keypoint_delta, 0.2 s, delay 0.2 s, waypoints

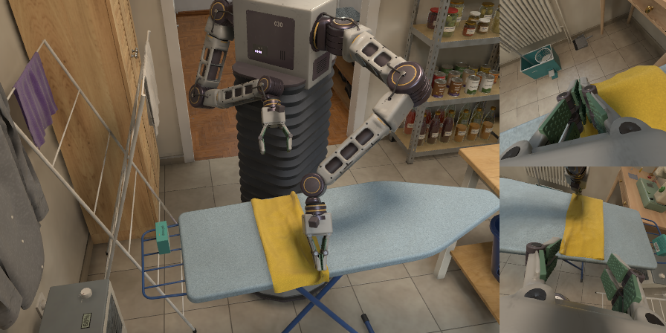R 63 873 1289, 5 69 -72, -100 1 -6, 80. L 173 1001 869, 4 74 -67, -100 -1 -7, 2. Camera 1917, -2 59 81, 100 3 0

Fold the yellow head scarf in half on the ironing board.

R500500500 L510485502505499499496499499
